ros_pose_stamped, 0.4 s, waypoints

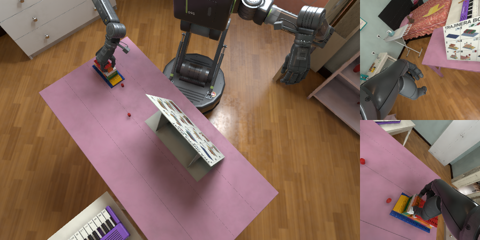R 434 -378 111, 0 0 -100, 86 -51 0, 14, tips 16 27 124, 16 68 125, 6 45 63, -11 43 56, -22 42 51. L 390 428 408, 0 -1 -100, -97 -25 0, 26, tips 15 -26 124, 21 -67 126, 4 -67 125, -12 -68 122, -28 -70 109. Base. Camera 1014 186 1223, -35 -9 -93, -32 95 3
right_pose: {position: {x: 0.4343, y: -0.3781, z: 0.1108}, orientation: {x: 0.870, y: 0.493, z: -0.001, w: 0.002}}
right_gripper: {position: 0.0142}
right_thumb: {thumb_x: 0.0163, thumb_y: 0.0271, thumb_z: 0.1239}
right_index: {index_x: 0.0163, index_y: 0.0677, index_z: 0.1246}
right_middle: {middle_x: 0.0064, middle_y: 0.0448, middle_z: 0.0630}
right_ring: {ring_x: -0.0105, ring_y: 0.0426, ring_z: 0.0557}
right_little: {little_x: -0.0220, little_y: 0.0419, little_z: 0.0507}
left_pose: {position: {x: 0.3898, y: 0.4285, z: 0.4079}, orientation: {x: 0.790, y: -0.613, z: 0.001, w: 0.002}}
left_gripper: {position: 0.0259}
left_thumb: {thumb_x: 0.0151, thumb_y: -0.0263, thumb_z: 0.1244}
left_index: {index_x: 0.0209, index_y: -0.0670, index_z: 0.1256}
left_middle: {middle_x: 0.0041, middle_y: -0.0673, middle_z: 0.1249}
left_ring: {ring_x: -0.0124, ring_y: -0.0683, ring_z: 0.1216}
left_little: {little_x: -0.0276, little_y: -0.0702, little_z: 0.1091}
base: {forward: 0.0000, left: 0.0000, turn_left: 0.000}

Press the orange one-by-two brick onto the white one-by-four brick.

right_pose: {position: {x: 0.4343, y: -0.3778, z: 0.1114}, orientation: {x: 0.870, y: 0.493, z: -0.002, w: 0.004}}
right_gripper: {position: 0.0175}
right_thumb: {thumb_x: 0.0164, thumb_y: 0.0243, thumb_z: 0.1240}
right_index: {index_x: 0.0163, index_y: 0.0704, index_z: 0.1250}
right_ring: {ring_x: -0.0108, ring_y: 0.0428, ring_z: 0.0554}
right_little: {little_x: -0.0216, little_y: 0.0419, little_z: 0.0507}
left_pose: {position: {x: 0.3903, y: 0.4282, z: 0.4081}, orientation: {x: 0.790, y: -0.613, z: 0.001, w: 0.002}}
left_thumb: {thumb_x: 0.0151, thumb_y: -0.0264, thumb_z: 0.1244}
left_index: {index_x: 0.0209, index_y: -0.0671, index_z: 0.1256}
left_middle: {middle_x: 0.0041, middle_y: -0.0668, middle_z: 0.1254}
left_ring: {ring_x: -0.0125, ring_y: -0.0690, ring_z: 0.1217}
left_little: {little_x: -0.0275, little_y: -0.0700, little_z: 0.1091}
base: {forward: 0.0001, left: 0.0001, turn_left: 0.000}
